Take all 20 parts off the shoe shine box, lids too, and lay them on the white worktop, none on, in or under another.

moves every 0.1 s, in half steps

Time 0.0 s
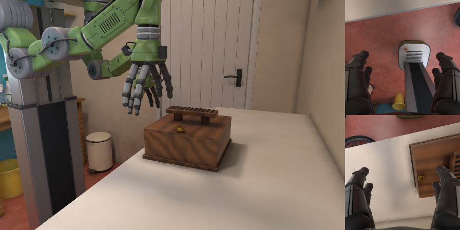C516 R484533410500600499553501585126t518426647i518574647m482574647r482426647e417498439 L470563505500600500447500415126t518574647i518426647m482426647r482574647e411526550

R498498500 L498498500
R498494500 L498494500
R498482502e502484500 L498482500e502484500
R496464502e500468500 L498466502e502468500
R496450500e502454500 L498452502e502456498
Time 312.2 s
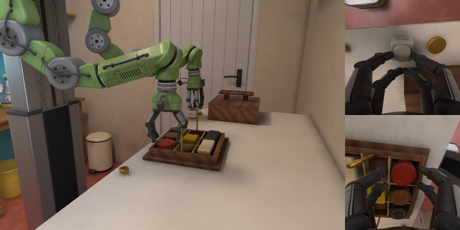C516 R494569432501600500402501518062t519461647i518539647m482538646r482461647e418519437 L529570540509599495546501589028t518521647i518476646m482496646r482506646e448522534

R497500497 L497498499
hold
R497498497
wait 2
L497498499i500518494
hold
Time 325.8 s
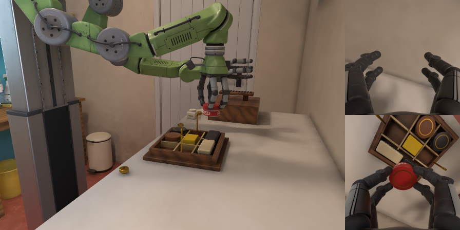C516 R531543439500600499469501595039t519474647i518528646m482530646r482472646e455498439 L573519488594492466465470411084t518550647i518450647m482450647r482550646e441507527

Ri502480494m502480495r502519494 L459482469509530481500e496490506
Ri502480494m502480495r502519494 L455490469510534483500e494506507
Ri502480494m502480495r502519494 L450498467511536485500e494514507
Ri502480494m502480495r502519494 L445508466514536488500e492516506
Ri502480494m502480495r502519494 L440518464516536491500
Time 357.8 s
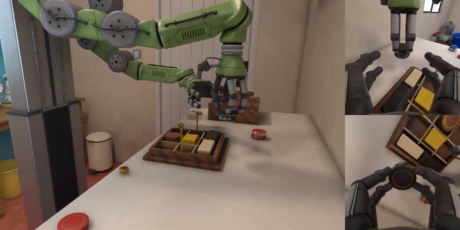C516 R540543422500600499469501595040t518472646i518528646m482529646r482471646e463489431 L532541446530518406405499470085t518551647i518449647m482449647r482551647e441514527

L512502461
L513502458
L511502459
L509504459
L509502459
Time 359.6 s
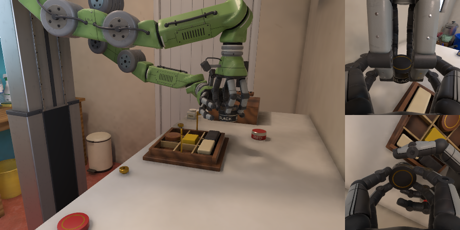C516 R540543422500600500469500595040t518472646i518528646m482529646r482471646e463489431 L539544423530518406405499470085t518551647i518449647m482449647r482551647e454514517

Ri501485496m501484496r501516496 Lm500520502r500479502
Lm500519501r500481501
Lm500518500r500482500
Lm500519499r500481499
Lm500519498r500480498
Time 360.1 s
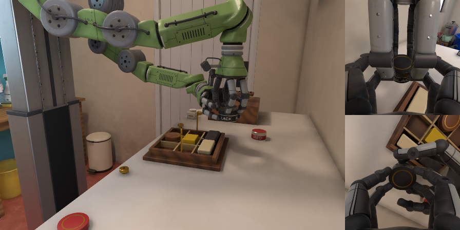C516 R540543422500600499469501595040t518472646i518528646m482529646r482471646e463489431 L539544423530518406405499470085t518551647i518449647m482467650r482531650e454514517

hold
Lm500520497
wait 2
R496498502t500508498i501488497m501488497r501512497
Rt500503499i500496499m500496499r500504499
Rt500499500i500501500m500501500r500499500
Rt500499500
Rt500499500i500502500m500502500r500499500
Rt500498500i500502500m500502500r500498500
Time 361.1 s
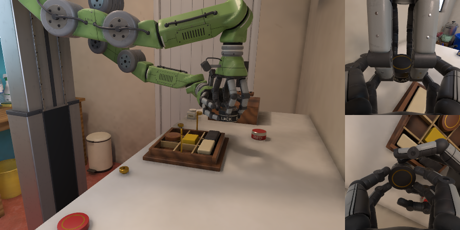C516 R540543422500600499469501595045t519469646i518530646m482530646r482469646e463488431 L539544423530518406405499470085t518551647i518449647m482466651r482530651e454514517

Rt500497500i500504500m500504500r500496500
Rt500497500m500503500
Rt499497500r500498500
Rt500499500
hold
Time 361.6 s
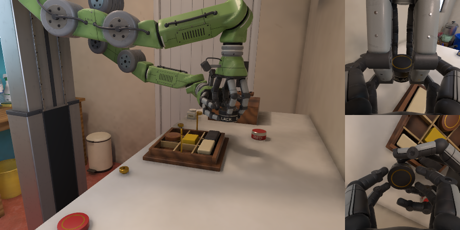C516 R540543422500600500469500595052t518465646i518534646m482534646r482465646e463488431 L539544423530518406405499470085t518551647i518449647m482467651r482531651e454514517

R496502500i500501500
R497506497m500501500
hold
hold
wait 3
R494498502
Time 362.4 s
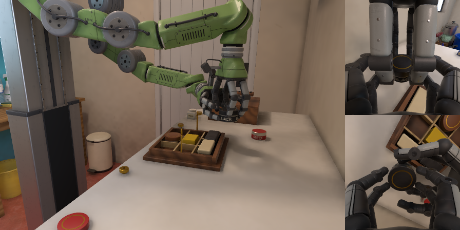C516 R540544422500600500469500595053t519465646i518534646m482534646r482465646e463489431 L539544423530518406405499470085t518551647i518449647m482467651r482531651e454514517

hold
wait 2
Rt500505500i500496500m500496500r500505500
hold
Rt500505500i500496500m500496500r500505500
Rt499500500i500496500m500496500r500499500
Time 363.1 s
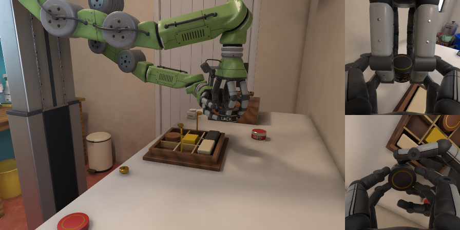C516 R540544422500600499469501595045t519470647i518531646m482531646r482469647e463489431 L539544423530518406405499470085t518551647i518449647m482467651r482531651e454514517

Rt500499500i500496501m500496501r500499500
Rt500501500i500501501m500501501r500501500
Rt500507499i500495499m500495499r500509499
Rt500512497i500488496m500488496r500516496
Rt500514496i500482494m500482494r500520494
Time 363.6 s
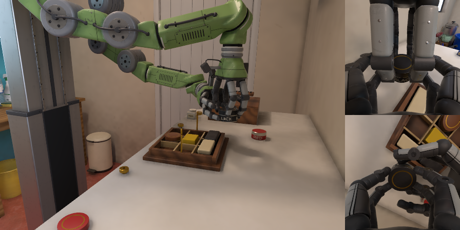C516 R540544422500600499469501595042t518471646i518529646m482529646r482470646e463489431 L539544423530518406405499470085t518551647i518449647m482467651r482531651e454514517

Rm500483495r500519495
hold
Rm500484496
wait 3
R496496502
R496494502
hold
R498492501
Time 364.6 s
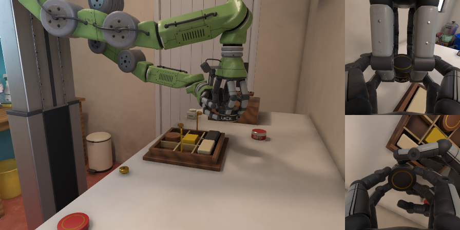C516 R540544422500600499469501595040t519472646i518528646m482528646r482470646e463489431 L539544423530518406405499470085t518551647i518449647m482467651r482531651e454514517

R498492501
R498490501
R496490502
R496490502
R496490502
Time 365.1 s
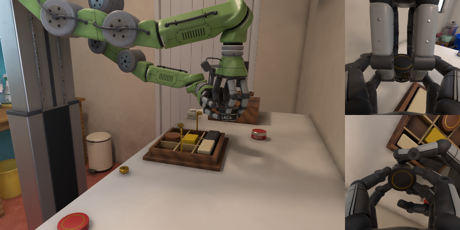C516 R540543422500600499469501595040t519472646i518528646m482528646r482470646e463488431 L539543423530517406405499470085t518551647i518449647m482467651r482531651e454513517

R496486502
R498484501
R497488499
R497490499
R496490500
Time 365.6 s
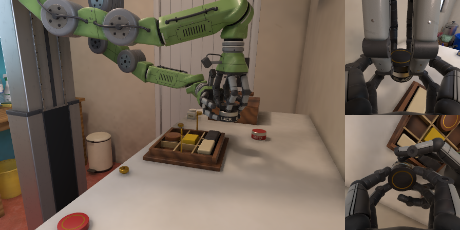C516 R541540422500600500469500595040t519472646i518528646m482528646r482471646e464487431 L539544423530518406405499470085t518551647i518449647m482467651r482531651e454514517

R496490500
R496490500
R496488500
hold
R496496500
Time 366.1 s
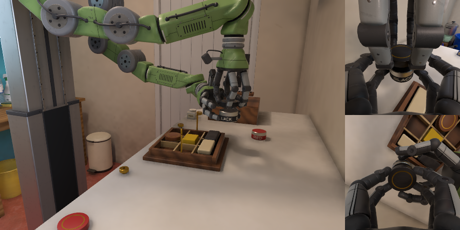C516 R541538422500600499469501595040t519472646i518528646m482528646r482471646e464486431 L539544423530518406405499470085t518551647i518449647m482467651r482531651e454514517

hold
hold
R496476502
R495456498 L497496503
R480454482500494500500 L494496518
R458468465500488500500 L490496532
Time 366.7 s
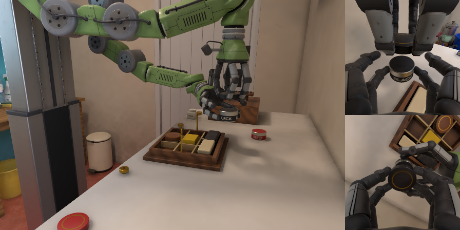C516 R539531421500600500468501595040t519472646i518528646m482528646r482471646e463484430 L539544424530518406405499470085t518551647i518449647m482467651r482531651e454514517

R441486451500484500500 L484494550
R433502443500480500500 L484492561
R434510439499480503500 L497494566500496500500
R436512440499480503500 L512496566503490501500
R440516438501480502500 L523502562503486501500
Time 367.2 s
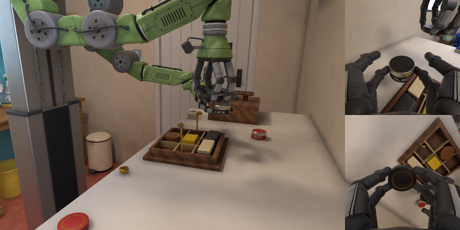C516 R524531406501600499452501588040t519472646i518528646m482528646r482471646e451490424 L538543440533519407406499466085t518551647i518449647m482467651r482531651e447514524

R440518438501480502500 L531504559503486501500
R440518438499480503500 L535504559505486502500
R441518440498482501500 L535500559505484502500
R443520439500482500500 L533500560505484502500
R445524438500480500500 L533502560505484502500
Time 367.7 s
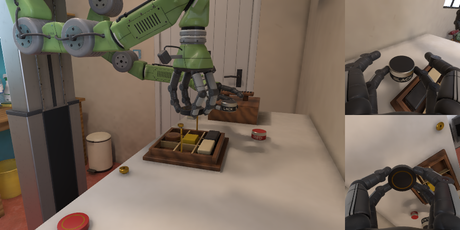C516 R509536389501600500438501578040t519472646i518528646m482528646r482471646e440495418 L548544456545523413411499454085t518551647i518449647m482467651r482531651e446514527

R446526438499480503500 L533506560505484502500
R448528441499482503500 L534508555504484500500
R450530441498482501500 L535512553503484501500
R449534439500482500500 L536518550505484502500
R449536439500480500500 L532528547507486506500
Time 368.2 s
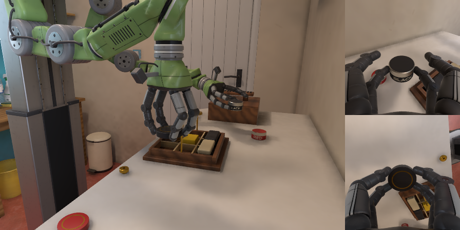C516 R495544373501600500425501566040t519472646i518528646m482528646r482471646e432499413 L558548471556527422419499442085t518551647i518449647m482467651r482531651e448514529

R450538441500480500500 L528536542509486507500
R452536442498482501500e479506480 L523544536509486507500
R450534441498482501500 L520548528509488507500
R448532437499482498500 L515556522507490506500
R447532435499482498500 L511562515505492502500
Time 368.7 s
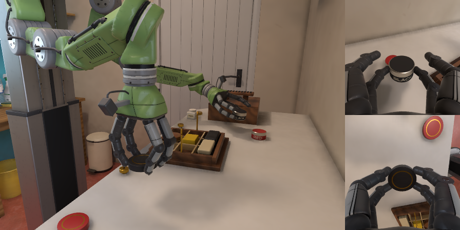C516 R482554356501600500414500551040t519472646i518528646m482528646r482471646e425502407 L565561480562536430425499434085t518551647i518449647m482467651r482531651e453515529

R452532435498480501500 L506558508503496501500
R456538440498480501500 L500550504
R464552454498486501500 L496536502
R473564470497492499500 L496524500
R485566485497496499500 L497510499
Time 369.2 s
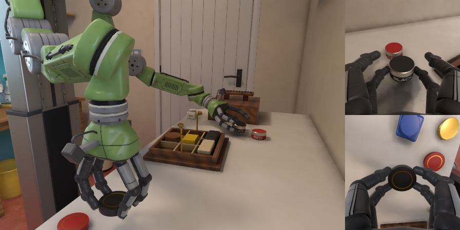C516 R472567342500600500408500538040t519472646i518528646m482528646r482471646e423505401 L565573481563537431426499432085t518551647i518449647m482467651r482531651e456518529

R495560498
R502546504
R502532506499500498500
R502516504
hold
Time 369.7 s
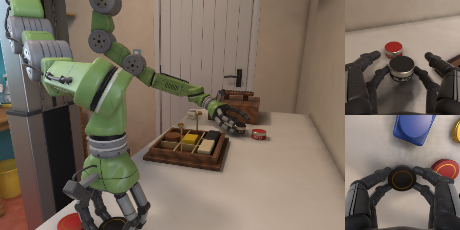C516 R472579341501600500407500538040t519472646i518528646m482528646r482471646e423508400 L565573481563537431426499432085t518551647i518449647m482467651r482531651e456519529

hold
Rt499511497i501483495m501483495r501518495
hold
hold
hold
R499498503 L499498503
hold
R499498503
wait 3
R498502501
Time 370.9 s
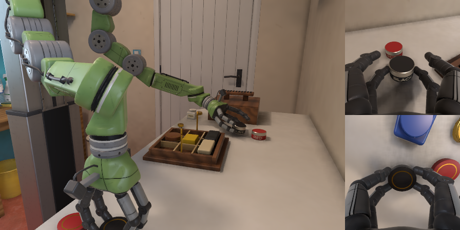C516 R472579342501600500407501538040t518472646i518528646m482528646r482471646e423508400 L565573481563537431426499432085t518551647i518449647m482467651r482531651e456519529

R498504501
R498504501
R498504501
R498504501
R498504501
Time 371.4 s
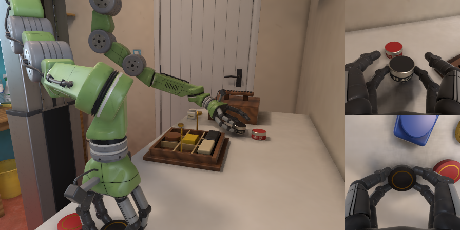C516 R472581341501600500407501538040t518472646i518528646m482528646r482471646e423509400 L565573481563537431426499432085t518551647i518449647m482467651r482531651e456519529

R498504501
R498504501
R498506501
R498506501
R498496501
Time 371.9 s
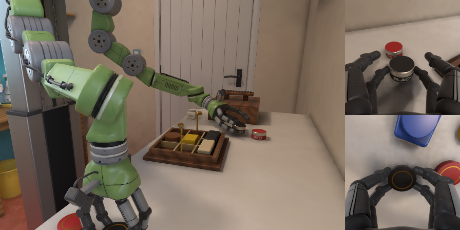C516 R473581341501600500407501538040t518472646i518528646m482528646r482471646e423509399 L565573481563537431426499432085t518551647i518449647m482467651r482531651e456518529

hold
hold
hold
R497496503
hold
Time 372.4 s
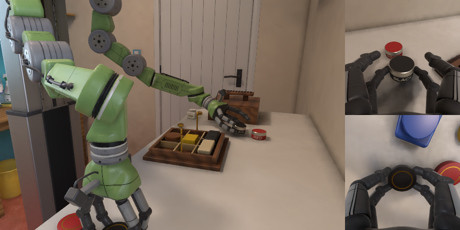C516 R473581341501600500407501538040t518472646i518528646m482528646r482471646e423509400 L565573481563537431426499432085t518551647i518449647m482467651r482531651e456519529

R497496503
hold
hold
L498502501
L498504501
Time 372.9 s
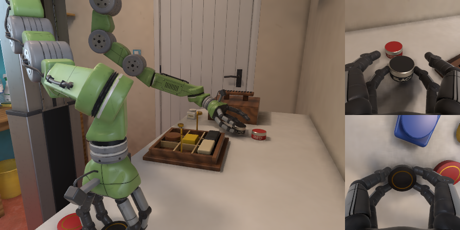C516 R472581341501600500407501538040t518472646i518528646m482528646r482471646e423509400 L565574481563537431426499432085t518551647i518449647m482467651r482531651e456519529

L498504501
L499504503
L499506503
L498506501
L498504501
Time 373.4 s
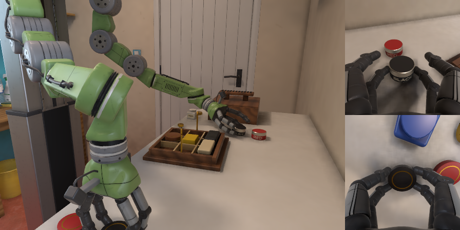C516 R472581341501600500407501538040t518472646i518528646m482528646r482471646e423509400 L565576481563537431426499432085t518551647i518449647m482467651r482531651e457519529

L498504501
L499506503
L499506503
L499506503
L499506503
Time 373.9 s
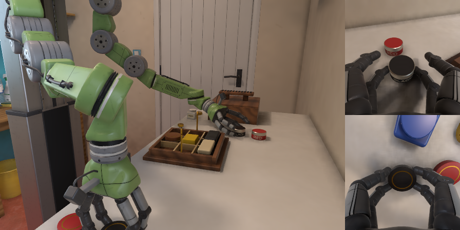C516 R472581341501600500407501538040t518472646i518528646m482528646r482471646e423509400 L566577481563537431426500432085t518551647i518449647m482467651r482531651e457520529

L499504503
L498498501
L498496501
hold
hold
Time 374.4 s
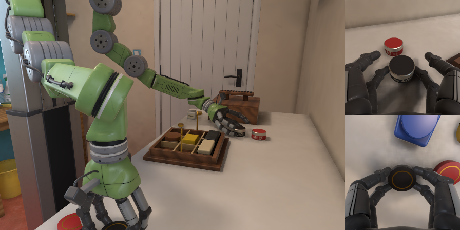C516 R473581341501600500407501538040t518472646i518528646m482528646r482471646e423509400 L566577481563537431426499432085t518551647i518449647m482467651r482531651e457520529

hold
hold
Rt500508498i501488497m501488497r501512497 Lm500514498r500486498
Rt500502499i500496499m500496499r500504499 L498496501m500504500r500496500
Rt500499500i500501500m500501500r500499500 Lt500501500i500499500m500499500r500501500
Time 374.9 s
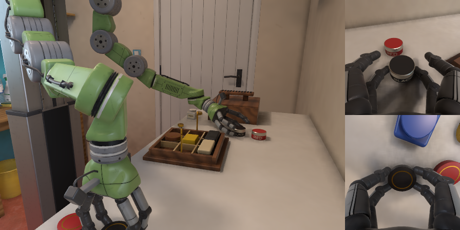C516 R472581341501600500407501538042t519471646i518528646m482529646r482470646e423509400 L566577481563537431426499432085t518551647i518449647m482466651r482532651e457520529

Rt500499500i500501500m500501500r500499500 Lt500502500i500498500m500499500
Rt500499500i500502500m500502500r500499500 Lt500503500i500497500m500498499r500502499
Rt500498500i500502500m500502500r500498500 Lt500503500i500497500m500498499r500502499
Rt500494500i500507500m500506500r500494500 Lt500506500i500494500m500495498r500505498
Rt500494500m500507500 Lt500507500i500491500m500491497r500509497
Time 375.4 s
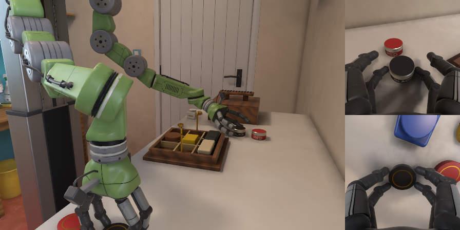C516 R472581341501600500407501538052t519466646i518534646m482534646r482465646e423509400 L566576481563537431426499432097t518557647i518444647m482462649r482536650e457520529

Lt500504500i500494500m500489497r500510497
Ri500503501 Lt500499500i500499500m500488498r500512498
R498492501m500501501 Lt500496500i500502500r500511499
R500470500 Lt500496500i500504500m500496499r500507499
R500446500 L499496503t500496500i500504500
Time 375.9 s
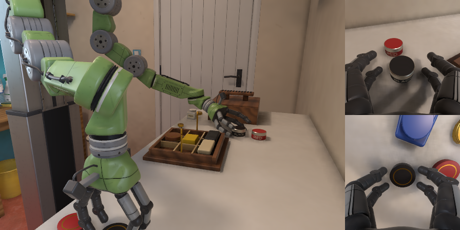C516 R473577341501600500407501538059t519463646i518538647m482538647r482463646e423508400 L566577481563537431426499432097t518555647i518442647m482449647r482550647e457520529

R503424503 L500482504t500496500i500505500
R503414514500504500500 L500466504t500496500i500505500
R505426539500514500500 L499452503i500505500
R506446562501524502500 L500444500
R509462581503532501500 L500440496497502499500
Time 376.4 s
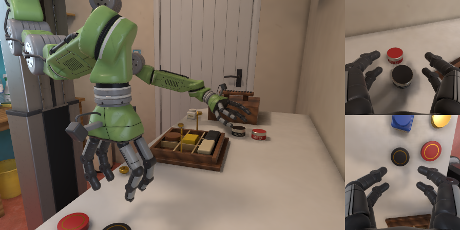C516 R474559350501600499413502549059t519463646i518538647m482538647r482463646e421505405 L566566481563537431426499432086t518551647i518449647m482449646r482551647e455517529

R515470589503536501500 L502438488497504497500r500499500
R516476593503538501500 L502444478494506496500
R517476595503538501500 L502448469493508492500
R516476593503538501500 L501456471493508492500
R516478591501538502500 L501460476493508494500
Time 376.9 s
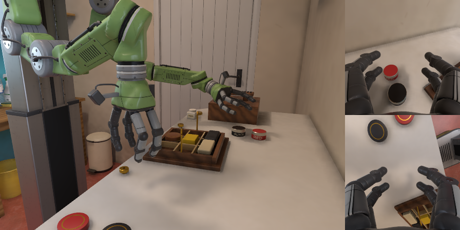C516 R479552374501600499435502576059t519463646i518538647m482538647r482463646e418508418 L567552474560530426423500437086t518551647i518449647m482449646r482550647e454514528

R516480593503538501500 L499468483494506496500
R519480594503536501500 L500476489495504498500
R521482593502536499500 L498488496497502499500
R522486595502538499500
R522490597503538501500e501492528
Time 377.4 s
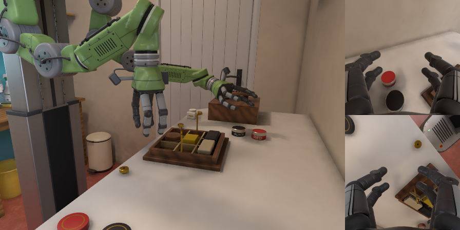C516 R484548398501600499464502593059t519463646i518538647m482538647r482463646e416509427 L567548472559528424421499439086t518551647i518449647m482449646r482550647e455514528

R522492597503536501500
R524494596502536499500e506488526
R526496595502536499500
R527498593502536499500e515496522
R527500588502538499500
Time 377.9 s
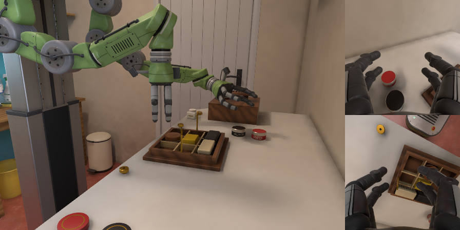C516 R491547421500600498494502600059t519463646i518538647m482538647r482463646e418507434 L567548472559528424421499439086t518551647i518449647m482449646r482550647e455514528

R529502586502538499500e522498521
R528506584502536499500
R527510582502536499500
R525520576502534499500
R518546555502522499500
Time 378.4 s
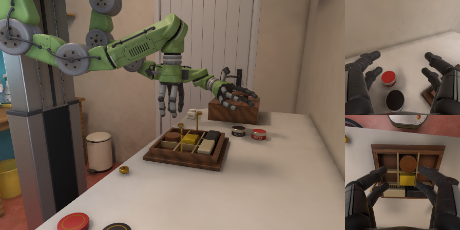C516 R499551445499600499529501596059t519463646i518538647m482538647r482463646e424509441 L567548472559528424421499439086t518551647i518449647m482449646r482550647e455514528

R510570535501510497500
R502574514
R497566503
R495552498
R494536496
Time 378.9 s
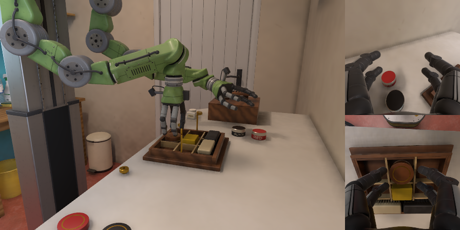C516 R500568448500600499531501595059t519463646i518538647m482538647r482463646e424518442 L567548472559528424421499439086t518551647i518449647m482449646r482550647e455514528

R497518497
hold
R497498499500500500500
R497498499
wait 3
R497500497 L497500499
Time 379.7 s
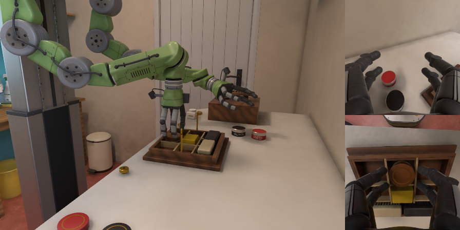C516 R500570448500600499531501595059t519463646i518538647m482538647r482463646e423519442 L567548472559528424421499439086t518551647i518449647m482449646r482550647e455514528

R497504497 L497502497
hold
R497500499
hold
hold
R497502499
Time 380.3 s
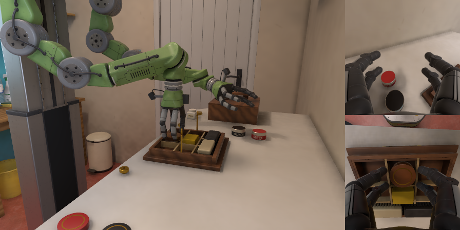C516 R500570447500600499531501595059t519463646i518538647m482538647r482463646e423519442 L567549472559528424421499439086t518551647i518449647m482449646r482550647e455514528

R498506501
R498508501
R497506499
hold
R497500499
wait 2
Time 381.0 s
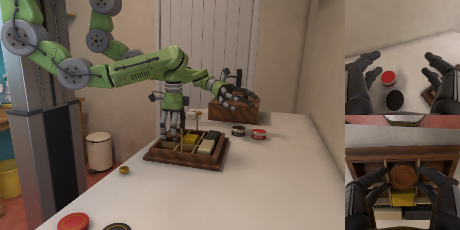C516 R500572447500600499531501595059t519463646i518538647m482538647r482463646e423520442 L567549472559528424421499439086t518551647i518449647m482449646r482550647e455514528

Rt500502501i500497500m500497500r500502501
Rt500504501i500495500m500495500r500505501
Rt500505500i500495500m500495500r500505500
Rt500505500i500495500m500495500r500505500
Rt500505500i500495500m500495500r500505500
Rt500505500i500495500m500495500r500505500
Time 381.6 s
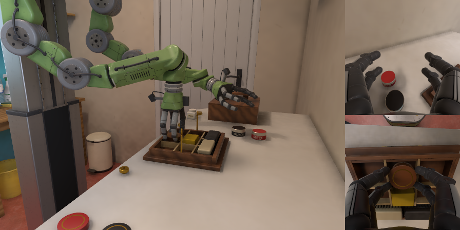C516 R500572447500600499531501595047t519469647i518532647m482532647r482469647e423520442 L567549472559528424421499439086t518551647i518449647m482449646r482550647e455514528

Rt499500500i500499500m500499500r500505500
Rt500505499i500493499m500493499r500506499
Rt500509498i500486497m500487497r500512497
Rt500513497i500481495m500481495r500517495
Rt500513496
hold
Rm500484495
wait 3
Rt500505499i500491498m500492498r500508498
Rt500499500i500499500m500500501r500501500
Ri500501500m500501500r500499500
Rt500499500i500501500m500501500r500499500
Rt500499500i500502500m500502500r500498500
Rt500499500m500501500
Rt500499500
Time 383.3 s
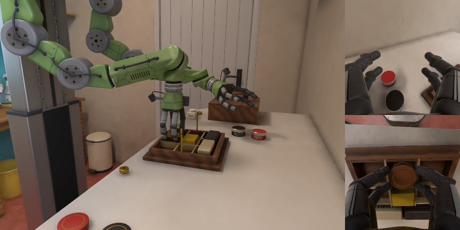C516 R500572447500600499531501595048t519469646i518533647m482532647r482469647e423520442 L567549472559528424421499439086t518551647i518449647m482449646r482550647e455514528

R497502499
hold
R497502499
hold
R498500501
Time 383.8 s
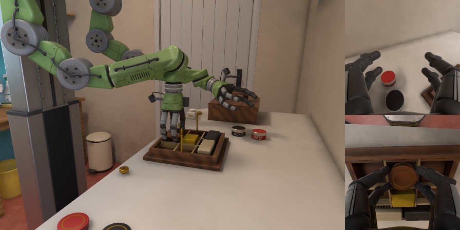C516 R500573447500600499531501595049t519469646i518533647m482532647r482469647e423520442 L567549472559528424421499439086t518551647i518449647m482449646r482550647e455514528

hold
hold
Rt499502500i500497500m500497500r500503500
Rt499505500i500495500m500495500r500505500
Rt499500500i500495500m500495500
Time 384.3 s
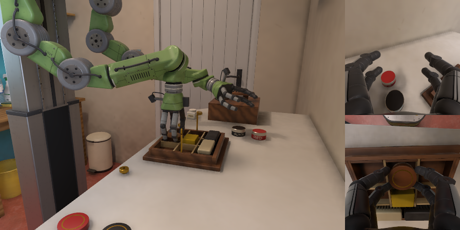C516 R500573448500600499531501595046t519469647i518532647m482531647r482470647e423520442 L567549472559528424421499439086t518551647i518449647m482449646r482550647e455514528

R497500499t500501500i500497499m500496499r500503499
Rt500506499i500491498m500491498r500509498
Rt500511497i500486496m500485496r500514496
Rt500511497i500485496m500484496r500516496
hold
Ri500485497
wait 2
Re504510500 L497502499e502512499
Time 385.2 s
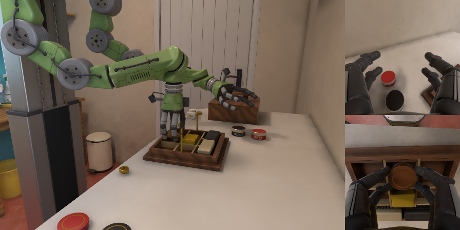C516 R500573448500600499531501595043t519471646i518530646m482529647r482471646e423520442 L567549472559528424421499439086t518551647i518449647m482449646r482550647e455514528

R497492499
R499482498
R499476498
R498476501
R497476503
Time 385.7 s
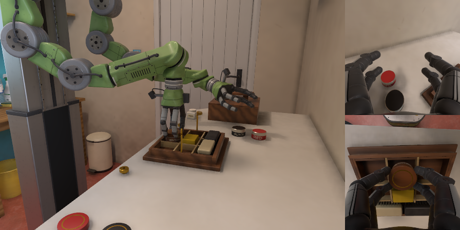C516 R500569447500600499531501595043t519471646i518530646m482529647r482471646e424520442 L567549472559528424421499439086t518551647i518449647m482449646r482550647e455515528

R497480503
R498484501
R497480499
R499468498
R499454498
